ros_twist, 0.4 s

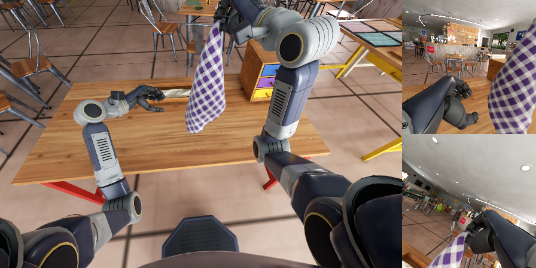R 565 -102 507, 68 39 -63, 64 10 76, 0, tips 16 47 121, 20 56 124, 4 54 124, -13 52 122, -28 54 109. L 559 106 256, 13 -73 -67, -96 7 -27, 40, tips 15 -19 124, 21 -74 125, 4 -74 125, -13 -74 122, -27 -76 109. Base. Head -6 54. Camera 106 -7 662, 58 -6 -81, -10 -100 0

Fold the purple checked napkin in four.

right_twist: {linear: {x: 0.000, y: 0.001, z: 0.010}, angular: {x: -0.02, y: -0.02, z: -0.01}}
right_gripper: {position: 0.000}
right_thumb: {thumb_x: 0.000, thumb_y: 0.000, thumb_z: 0.000}
right_index: {index_x: 0.000, index_y: 0.000, index_z: 0.000}
right_middle: {middle_x: 0.000, middle_y: 0.000, middle_z: 0.000}
right_ring: {ring_x: 0.000, ring_y: 0.000, ring_z: 0.000}
right_little: {little_x: 0.000, little_y: 0.000, little_z: 0.000}
left_twist: {linear: {x: -0.031, y: 0.049, z: -0.009}, angular: {x: -0.36, y: 0.25, z: 0.07}}
left_gripper: {position: 0.041}
left_thumb: {thumb_x: 0.000, thumb_y: 0.000, thumb_z: 0.000}
left_index: {index_x: 0.000, index_y: 0.000, index_z: 0.000}
left_middle: {middle_x: 0.000, middle_y: 0.000, middle_z: 0.000}
left_ring: {ring_x: 0.000, ring_y: 0.000, ring_z: 0.000}
left_little: {little_x: 0.000, little_y: 0.000, little_z: 0.000}
cmd_vel: {linear: {x: 0.000, y: 0.000}, angular: {z: 0.000}}
head: {pan: 0.00, tilt: 0.00}
